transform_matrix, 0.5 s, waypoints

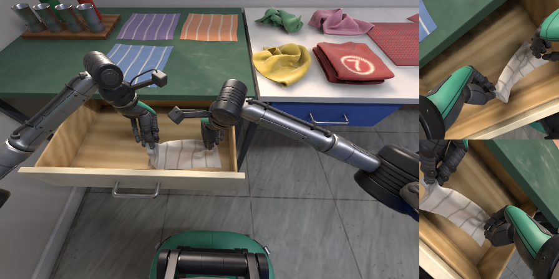R 443 18 713, -33 0 -94, 91 27 -32, 0, tips 15 42 122, 21 56 125, 4 57 124, -13 57 122, -28 59 109. L 434 184 740, -61 -12 -78, -79 -1 62, 0, tips 16 -37 126, 23 -51 126, 4 -51 127, -12 -47 122, -28 -49 109. Base. Camera 198 3 1151, 52 3 -85, 4 -100 -1
right matrix: -0.256 0.908 -0.333 0.443 0.963 0.271 -0.001 0.018 0.089 -0.321 -0.943 0.713; gripper: 0.000; thumb: 0.015 0.042 0.122; index: 0.021 0.056 0.125; middle: 0.004 0.057 0.124; ring: -0.013 0.057 0.122; little: -0.028 0.059 0.109
left matrix: 0.082 -0.787 -0.612 0.434 -0.993 -0.010 -0.120 0.184 0.088 0.617 -0.782 0.740; gripper: 0.000; thumb: 0.016 -0.037 0.126; index: 0.023 -0.051 0.126; middle: 0.004 -0.051 0.127; ring: -0.012 -0.047 0.122; little: -0.028 -0.049 0.109
base: 0.000 0.000 0.000

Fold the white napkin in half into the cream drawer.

right matrix: -0.204 0.957 -0.207 0.472 0.978 0.208 0.000 0.026 0.043 -0.202 -0.978 0.695; gripper: 0.022; thumb: 0.015 0.027 0.124; index: 0.021 0.066 0.125; middle: 0.004 0.066 0.125; ring: -0.013 0.067 0.122; little: -0.028 0.069 0.109
left matrix: 0.091 -0.788 -0.609 0.434 -0.992 -0.017 -0.126 0.184 0.089 0.615 -0.783 0.739; thumb: 0.018 -0.065 0.114; index: 0.019 -0.036 0.120; middle: 0.005 -0.043 0.122
